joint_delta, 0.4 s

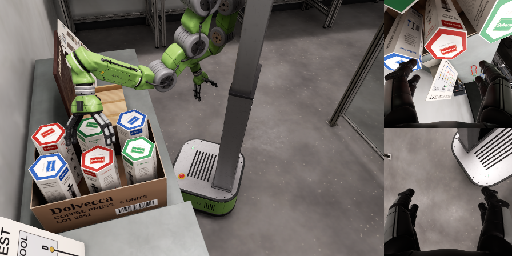R joints 26 -20 15 51 5 -77 -49, 125 -292 631, -39 -10 -92, 52 79 -31, 126, tips 18 -74 147, 18 74 147, -18 74 147, -18 -74 147. L joints 48 9 28 88 97 133 75, 301 653 1090, -25 54 -81, -97 -19 17, 121, tips 18 69 147, 18 -68 147, -18 -68 147, -18 68 147. Torso joints 842. Base. Camera -170 1178 1821, 17 -68 -72, -96 -29 5

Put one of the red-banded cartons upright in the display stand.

Ri500500500m500500500r500500500 L535536467482527541647501t500500500i500500500m500500500r500500500 B500500500
